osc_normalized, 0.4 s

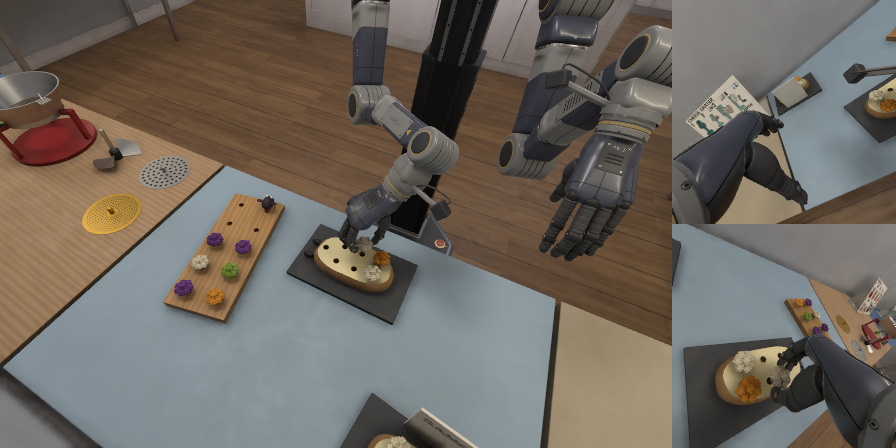R 526 11 92, 0 0 -100, 70 -71 0, 31, tips 15 24 124, 24 71 125, 6 70 125, -10 42 56, -22 42 51. L 470 296 269, 0 0 -100, -100 0 0, 96, tips 15 12 123, 21 -106 124, 4 -106 125, -13 -107 122, -28 -104 102. Base. Camera 926 132 663, -57 -27 -78, -45 89 2

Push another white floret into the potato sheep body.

[0.000, 0.002, -0.058, 0.000, 0.000, 0.000, 0.66, 0.000, 0.000, 0.000, 0.000, 0.000, 0.000, 0.000, 0.000, 0.000, 0.000, 0.000, 0.000, 0.000, 0.000, 0.000, 0.000, 0.000, 0.000, 0.000, 0.000, 0.000, -1.00, 0.000, 0.000, 0.000, 0.000, 0.000, 0.000, 0.000, 0.000, 0.000, 0.000, 0.000, 0.000, 0.000, 0.000, 0.000, 0.000, 0.000, 0.000]
